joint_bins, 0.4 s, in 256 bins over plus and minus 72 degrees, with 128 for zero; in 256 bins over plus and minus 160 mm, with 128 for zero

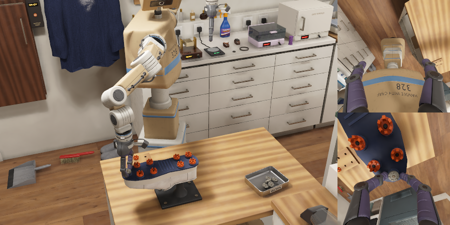R joints 141 71 76 53 70 32 -129, 9 -772 983, -1 0 -100, -6 -100 0, 25, tips 0 -21 146, 0 21 146. L joints 163 -16 -121 77 -39 78 -68, 283 -28 1268, 0 0 -100, 0 -100 0, 126, tips 0 75 146, 0 -74 147. Torso joints 552. Base. Camera 361 -1873 1880, -14 86 -50, 99 14 -4

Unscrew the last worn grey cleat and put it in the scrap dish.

128 128 128 128 128 128 128 12 128 136 126 128 116 124 128 128 128 128 128 128 128 255 128 128 128 128 128 128 128 128 128 128
